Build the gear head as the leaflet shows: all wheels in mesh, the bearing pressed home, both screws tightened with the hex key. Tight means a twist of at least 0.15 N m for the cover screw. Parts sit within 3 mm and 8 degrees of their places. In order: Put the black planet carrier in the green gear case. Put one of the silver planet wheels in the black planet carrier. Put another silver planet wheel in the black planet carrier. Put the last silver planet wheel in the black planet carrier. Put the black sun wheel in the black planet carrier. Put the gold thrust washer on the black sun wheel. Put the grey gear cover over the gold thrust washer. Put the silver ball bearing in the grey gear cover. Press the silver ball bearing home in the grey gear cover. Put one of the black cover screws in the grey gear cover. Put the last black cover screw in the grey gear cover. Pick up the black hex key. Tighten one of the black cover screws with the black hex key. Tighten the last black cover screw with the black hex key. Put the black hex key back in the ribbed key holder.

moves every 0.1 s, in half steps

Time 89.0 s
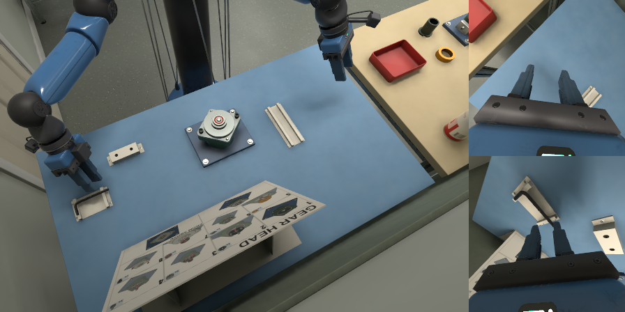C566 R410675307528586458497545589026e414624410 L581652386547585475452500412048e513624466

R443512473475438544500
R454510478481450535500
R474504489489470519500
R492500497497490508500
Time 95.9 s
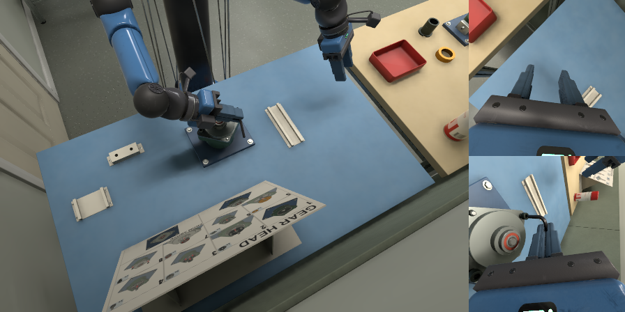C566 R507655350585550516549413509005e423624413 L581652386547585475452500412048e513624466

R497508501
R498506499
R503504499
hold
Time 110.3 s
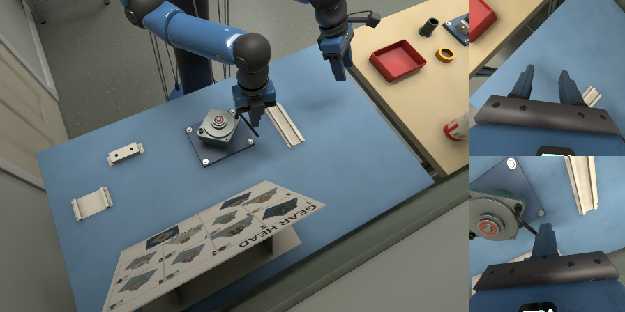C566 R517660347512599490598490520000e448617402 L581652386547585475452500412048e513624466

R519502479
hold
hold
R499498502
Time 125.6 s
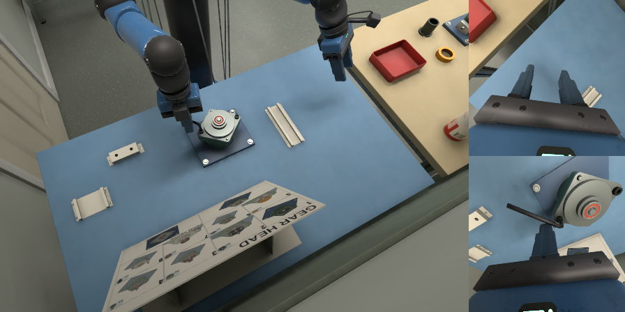C566 R473659344510599487598493518000e425624414 L581652386547585475452500412048e513624466

R510500546
R527500538
R540500527
R546498507
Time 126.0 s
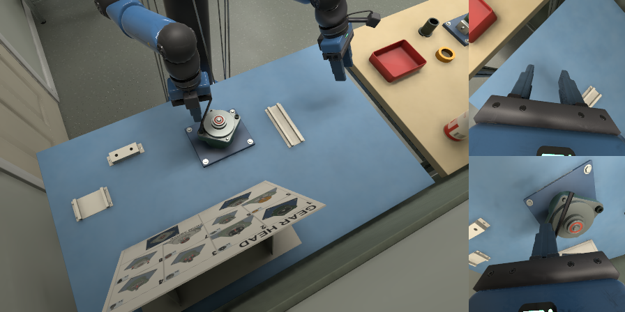C566 R479659351509599487598493518000e424625417 L581652386547585475452500412048e513624466

R547498491
R539500476
R526500462
R509498455
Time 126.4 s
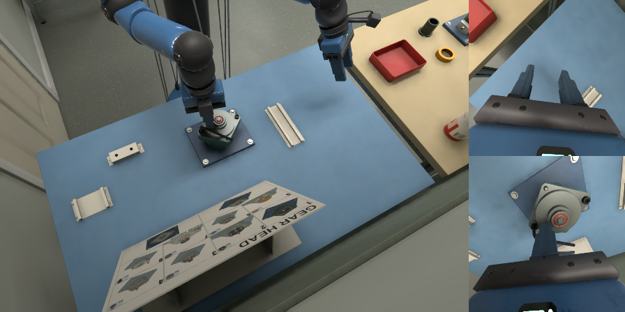C566 R487659344509599488598493519000e430623411 L581652386547585475452500412048e513624466

R493498454
R476500461
R464500471
R456498489
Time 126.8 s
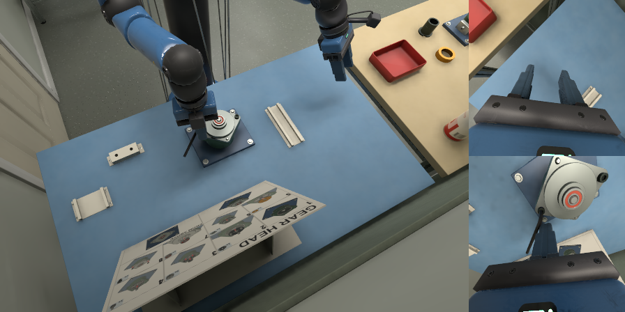C566 R481659337510599488598493519000e431622407 L581652386547585475452500412048e513624466

R452498506
R458500522
R471500536
R487500544
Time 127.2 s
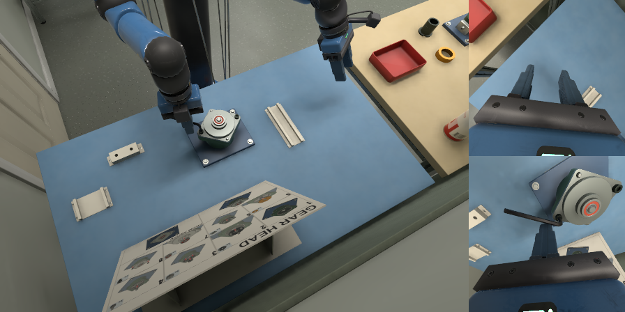C566 R473659343510599487598493519000e426624413 L581652386547585475452500412048e513624466

R502500547
R521500541
R535500531
R545500516
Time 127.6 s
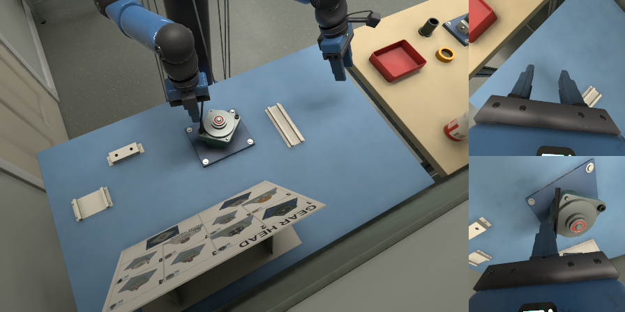C566 R478659350509599487598493518000e424625417 L581652386547585475452500412048e513624466

R549500500
R542500481
R533498467
R517498458
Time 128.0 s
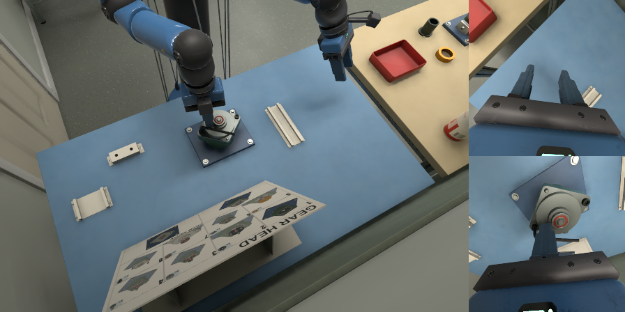C566 R487659346509599488598493519000e430624412 L581652386547585475452500412048e513624466

R500500454
R481500458
R468498466
R456500482
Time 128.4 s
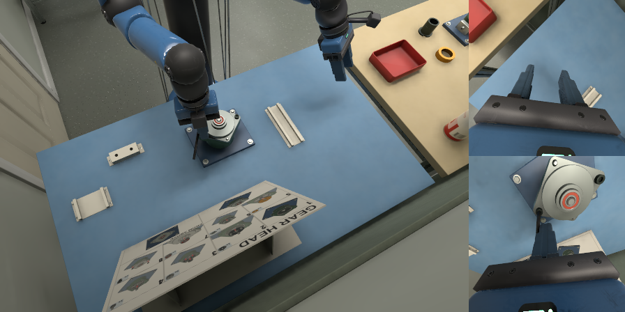C566 R482659337510599488598493519000e431622407 L581652386547585475452500412048e513624466

R453500497
R457500517
R464498531
R478500543
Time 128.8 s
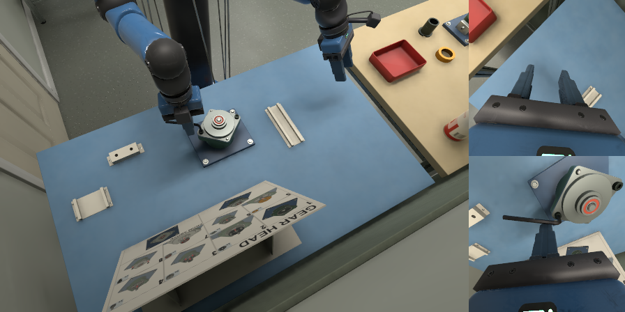C566 R473659342510599487598493519000e426624412 L581652386547585475452500412048e513624466

R494500547
R514500543
R531500536
R541500521
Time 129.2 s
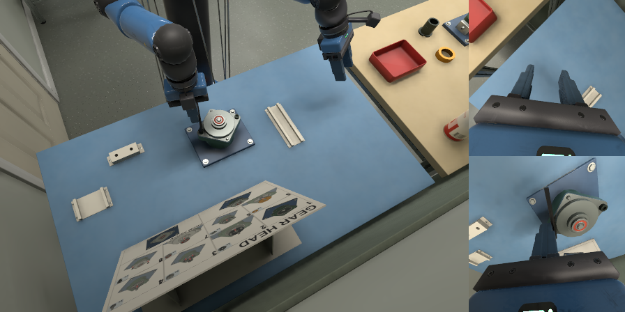C566 R477659350509599487598493518000e424625417 L581652386547585475452500412048e513624466

R547500506
R545500487
R536498472
R523498460
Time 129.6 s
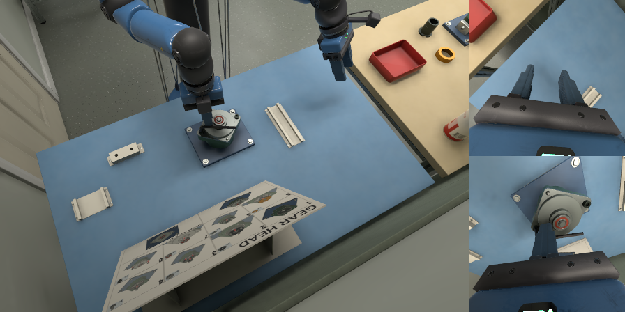C566 R486659347509599488598493518000e429624412 L581652386547585475452500412048e513624466

R513500453
R517502454
R529504457
R535504459
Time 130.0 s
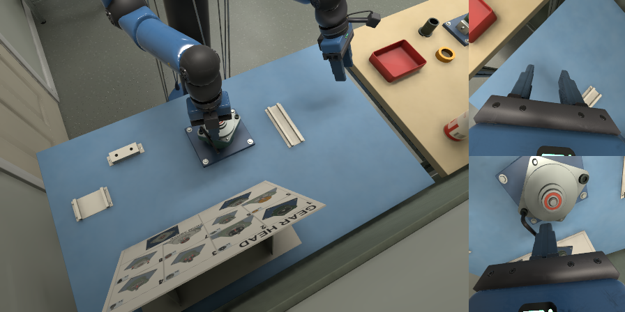C566 R491660336509599488598493518000e435621405 L581652386547585475452500412048e513624466

R532504464
R519502479
R506500495
hold
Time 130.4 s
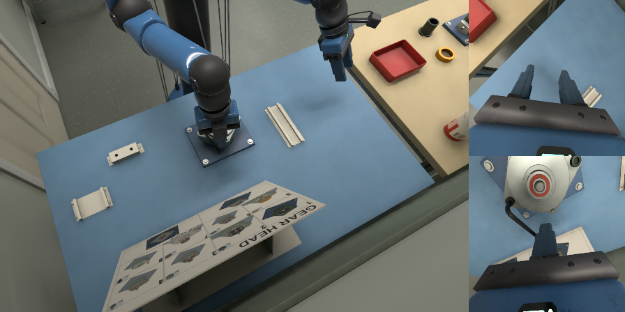C566 R495660332509599488598493518000e439619400 L581652386547585475452500412048e513624466

hold
hold
R497500498
R483500486
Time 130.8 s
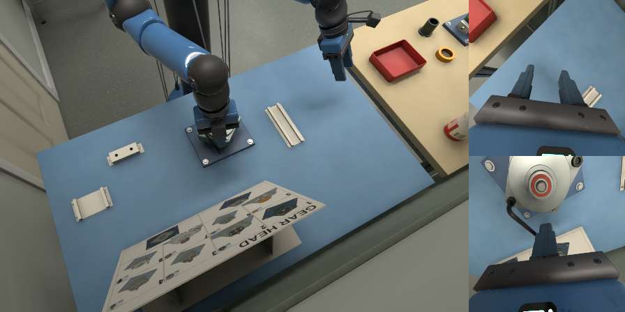C566 R494660332510599487598493519000e439619400 L581652386547585475452500412048e513624466

R468500476
R461500476
R462500481
R469498486
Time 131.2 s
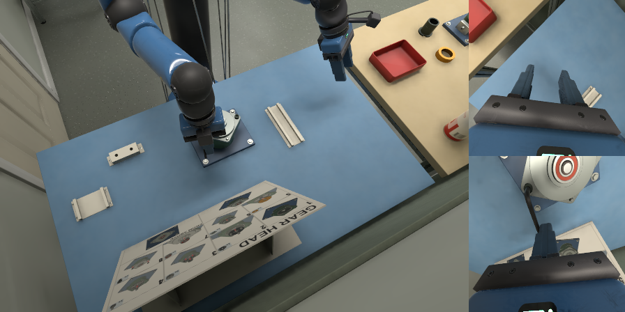C566 R486661327510599488598493519000e436619399 L581652386547585475452500412048e513624466

R475498490
R478498493
R478500493
R478500493
